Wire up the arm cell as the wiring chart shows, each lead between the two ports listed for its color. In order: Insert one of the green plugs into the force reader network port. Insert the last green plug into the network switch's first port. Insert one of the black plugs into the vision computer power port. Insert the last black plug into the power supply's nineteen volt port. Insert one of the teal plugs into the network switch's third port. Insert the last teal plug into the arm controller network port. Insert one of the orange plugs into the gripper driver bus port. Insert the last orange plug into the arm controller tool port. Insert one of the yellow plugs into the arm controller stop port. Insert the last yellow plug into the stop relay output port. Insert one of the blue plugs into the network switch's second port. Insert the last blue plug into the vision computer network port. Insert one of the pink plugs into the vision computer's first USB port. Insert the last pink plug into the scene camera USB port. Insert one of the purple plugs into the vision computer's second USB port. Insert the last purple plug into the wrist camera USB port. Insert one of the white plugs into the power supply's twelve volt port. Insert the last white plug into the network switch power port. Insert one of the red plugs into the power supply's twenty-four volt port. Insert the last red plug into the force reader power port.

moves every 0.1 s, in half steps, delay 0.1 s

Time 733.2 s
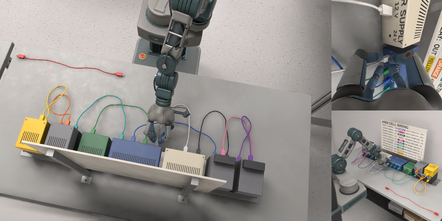C570 R492792324489572432422451461030t500473657i522500655m500522655r473500656e517691413

R483470553500468500500i507500503
R474474557500466500500m500504501r498500500
R466480560499464498500
R456486562499462498500m500502501
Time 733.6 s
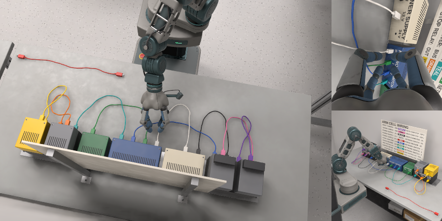C570 R488786336505572431434450443038t500471657i528500657m500528657r471500657e509687421

R448490562499460498500i501500500
R442494567499462498500e433514522
R438496572501462497500e425518515
R434498577501462497500e417516506
